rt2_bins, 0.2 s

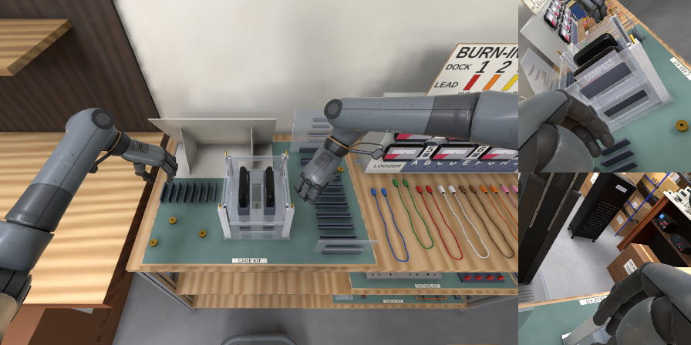R 491 -161 210, -3 3 -100, -66 75 4, 18, tips 17 29 123, 25 64 125, 6 64 125, -14 64 120. L 555 286 211, -1 0 -100, -17 99 0, 33, tips 17 -22 124, 26 -71 124, 6 -71 124, -15 -71 121. Base. Head -1 52. Camera 126 -1 775, 62 -1 -78, -1 -100 0

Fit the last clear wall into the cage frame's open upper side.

0 112 107 115 129 127 171 206 128 128 128 128 128 128 128 128 128 128 128 128 128 128 128 128 128 128 168 128 128 128 128 128 128 128 128 128 128 128 128 128 128 128 128 128
